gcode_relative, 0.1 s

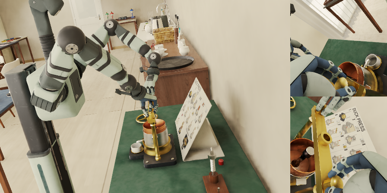R 448 -96 259, -1 1 -100, 73 68 0, 16, tips 11 24 104, 22 48 104, 5 57 106, -9 36 46. L 453 101 257, 0 0 -100, 38 92 0, 17, tips 20 -25 104, 19 -55 105, 2 -55 104, -8 -36 47. Base. Camera 516 -1233 759, -6 94 -34, 99 1 -15

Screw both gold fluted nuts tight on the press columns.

T1 G91 G1 X0.0 Y0.0 Z0.0 A0.0 B0.0 C-0.5 S0.4
T2 G91 G1 X-0.4 Y-0.1 Z0.0 A0.0 B0.1 C-0.3 S2.0
